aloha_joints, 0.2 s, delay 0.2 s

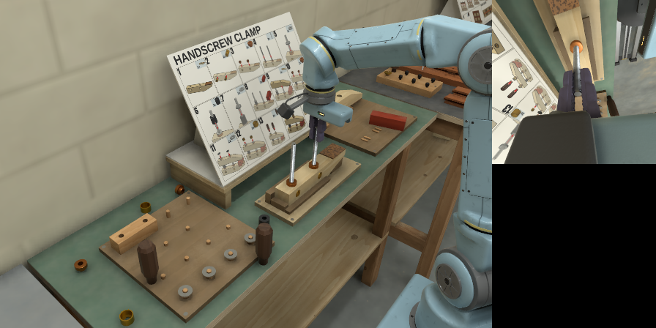R joints 32 8 29 102 -29 84 68, 465 -44 144, 0 0 -100, -100 6 0, 9. Torso joints 300. Base. Camera 15 722 665, 53 -62 -57, -76 -65 0
[0.558, 0.144, 0.513, 1.787, -0.498, 1.463, 1.188, 0.12, 0.300, 0.000, 0.000, 0.000]

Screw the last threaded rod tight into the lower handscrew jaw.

[0.472, 0.137, 0.406, 1.788, -0.479, 1.460, 1.981, 0.00, 0.301, 0.000, 0.000, 0.000]
